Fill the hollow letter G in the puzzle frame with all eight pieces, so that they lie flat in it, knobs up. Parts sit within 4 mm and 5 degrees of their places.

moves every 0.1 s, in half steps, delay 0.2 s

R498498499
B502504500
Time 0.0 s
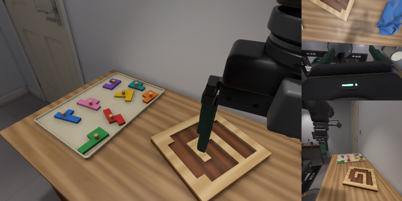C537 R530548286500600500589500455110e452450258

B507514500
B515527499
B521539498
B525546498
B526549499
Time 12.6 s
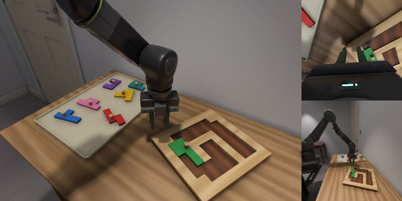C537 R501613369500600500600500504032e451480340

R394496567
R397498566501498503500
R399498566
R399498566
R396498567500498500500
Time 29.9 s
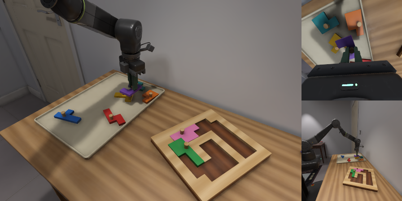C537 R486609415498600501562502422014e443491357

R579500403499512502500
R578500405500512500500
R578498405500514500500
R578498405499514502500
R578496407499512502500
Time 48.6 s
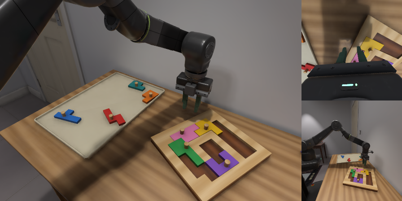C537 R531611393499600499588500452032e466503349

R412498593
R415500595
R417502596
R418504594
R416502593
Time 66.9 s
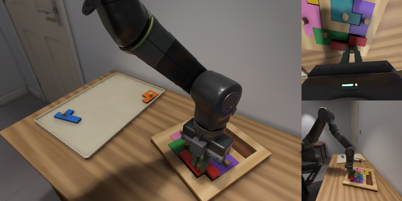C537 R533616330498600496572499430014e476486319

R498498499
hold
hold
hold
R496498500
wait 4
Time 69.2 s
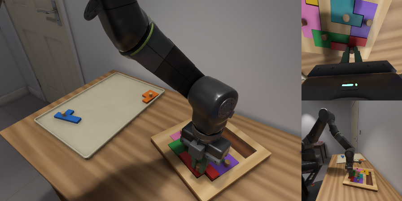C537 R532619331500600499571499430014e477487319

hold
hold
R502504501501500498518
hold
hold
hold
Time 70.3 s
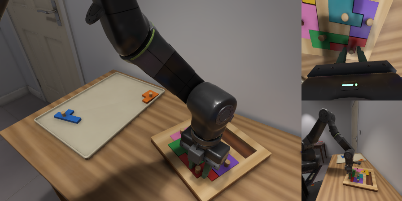C537 R533621330501600500571499430032e478488319

R496480498
R496468498
R493460501
R482464508
R465478516500502500500
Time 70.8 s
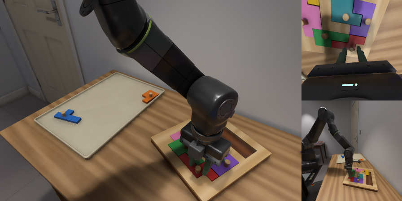C537 R532615330501600500571499430032e474484318

R441490532500506500500
R416498545500508500500
R400498554500508500500
R393500555502508501500
R391500554502508501500
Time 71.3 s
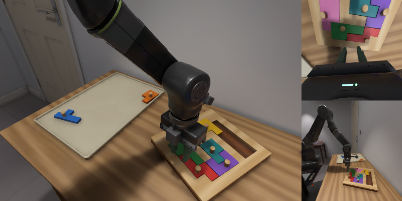C537 R514612340501600500568499426032e463477324

R392500553499510502500
R391498554499510502500
R390498556502508501500
R393496555502508501500
R394498553501510503500
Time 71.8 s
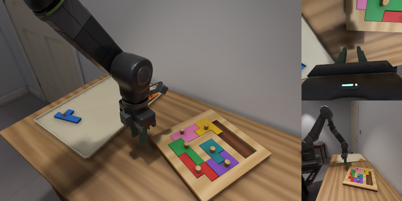C537 R485612356501600500561499421032e446472334

R394498558501510503500
R392498562500508500500
R390498561500508500500
R390498561501508503500
R391498559501510503500
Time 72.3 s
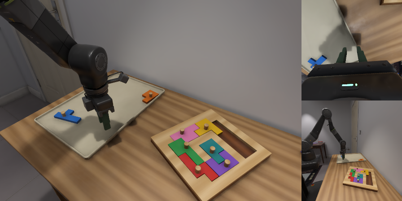C537 R455612372501600499554499416032e426470342

R391496559502510501500
R392498557502508501500
R395500556501508503500
R407500552501508503500
R423502544499506502500
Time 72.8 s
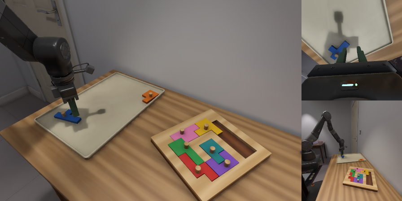C537 R425612388501600500547500411032e406471348

R449508529499504502500
R473512513
R492510503502502501500
R500506500
hold
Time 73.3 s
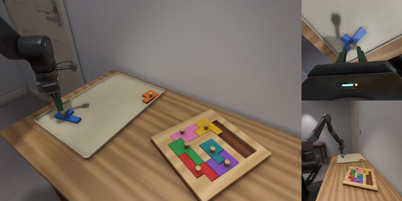C537 R413614395500600500543500410032e399475352

hold
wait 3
R504500495
hold
hold
hold
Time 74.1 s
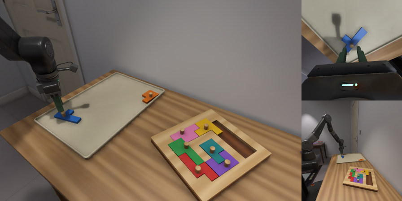C537 R413615395500600500543500410032e399475352

R501508498
R502520496
R502528496
R502530496
R501524498
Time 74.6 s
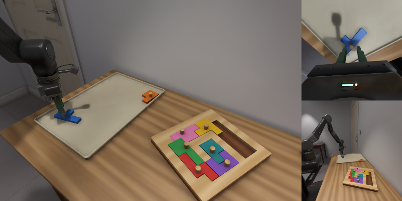C537 R413618395500600500543500410032e399478355

R501514498
R501506498
hold
R501498498
R501498498502500501468
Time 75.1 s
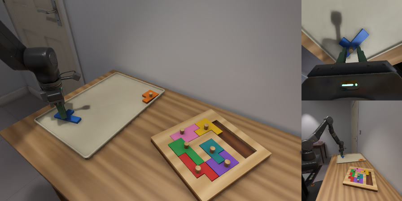C537 R414623395500600500543500410032e399480357

hold
hold
hold
hold
hold
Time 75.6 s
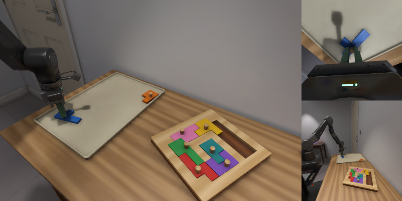C537 R414623395500600500543500410014e399480357

R499490497
R501480498
R501462498
R503446497498498499500
R515444495500492500500
R535454493500484500500
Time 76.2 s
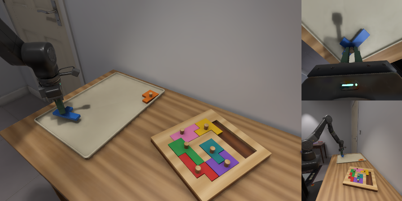C537 R414617395500600500543500410014e399477354

R567474489500470500500
R593492484501458498500
R610498480501450498500
R618496477499446497500
R625498476500444496500
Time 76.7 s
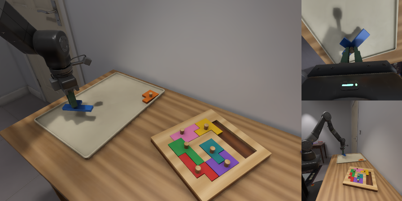C537 R434609392500600501570500428014e411471348

R627500475502442496500
R625500474502442496500
R624498473500444496500
R622498472500444496500
R621500474499444497500
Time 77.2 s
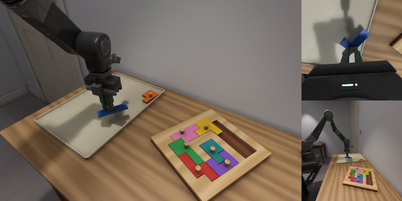C537 R468609385502600502597499474014e432474345

R623500475500444496500
R623500475500442496500
R622500477498442495500
R622500481498444495500
R621498479500444496500
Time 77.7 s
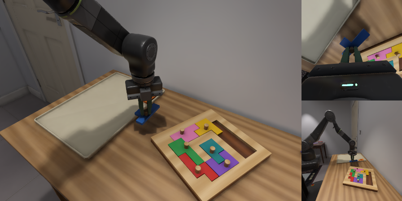C537 R502609379503600502596496528014e451480341

R621498474500444496500
R619496474498444495500
R618496477498442495500
R618496477498442495500
R618498477498444495500
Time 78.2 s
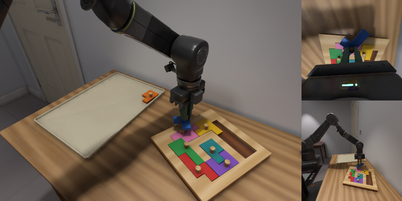C537 R536609372505600503567495574014e469492336

R611496479500448496500
R601496481499452497500
R575500486499464497500
R545508491499478497500
R519516497
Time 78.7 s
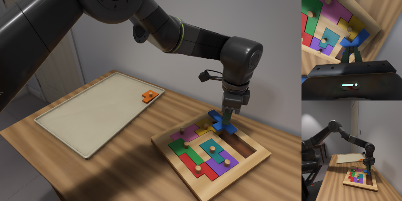C537 R565609367505600504527495596014e484509333

R504526500501498498500
R498524499
R496516498
R498506499
hold
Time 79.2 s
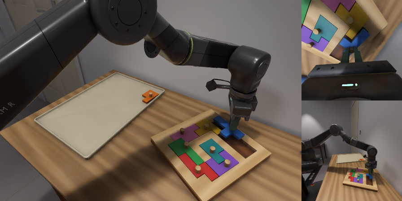C537 R567615367506600504523495597014e487514333

hold
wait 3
R494496500
hold
hold
hold
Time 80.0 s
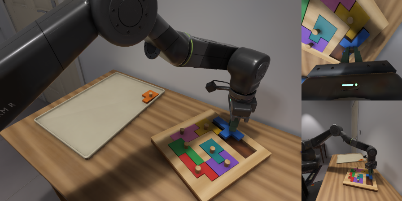C537 R567615367506600504523495597014e486514333

hold
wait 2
R499506502
R500514504500502500500
R500514504
R499508502
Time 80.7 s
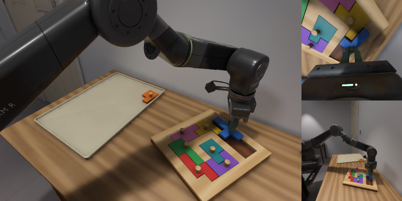C537 R567617367506600504524495597014e487516334

R494504498
R493502497
R493504497498500504500
R496506498497500507500
R497504501497500507500
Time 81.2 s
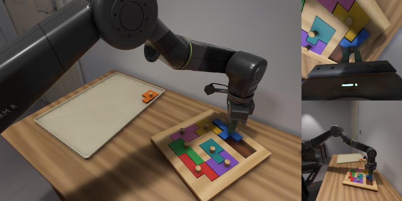C537 R567618367505600504524495597014e487517334

R496504505495500507500
R498506506496500505500
R500508504498500504500
R498506504
hold
